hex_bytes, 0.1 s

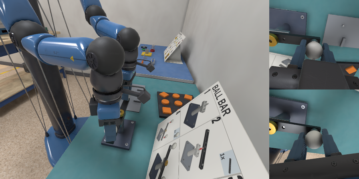R -52 303 247, 0 100 0, 17 0 -99, 37. L -16 304 444, 0 100 0, 24 0 97, 37. Base. Camera 435, 3 53 85, 100 -6 0

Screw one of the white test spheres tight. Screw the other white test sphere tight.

8008008008007FFA528028008008007FE801A6D802800800800
